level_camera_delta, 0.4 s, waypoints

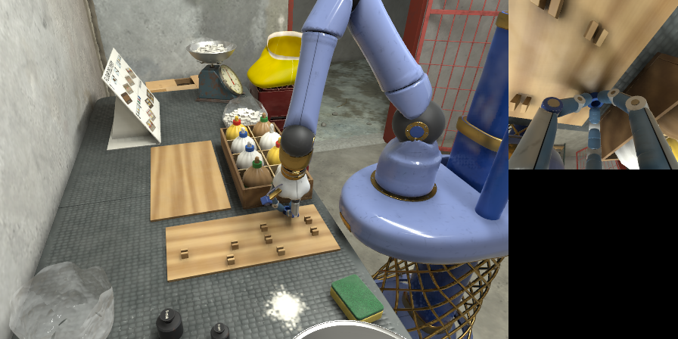R 83 604 759, -3 96 27, -24 -26 94, 15, tips 0 -11 145, 15 8 145, -15 12 146. Base. Camera 632, -1 53 85, 100 1 0

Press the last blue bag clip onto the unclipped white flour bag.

R500502499499500500485t500506497i487498494m509484492 B500500500
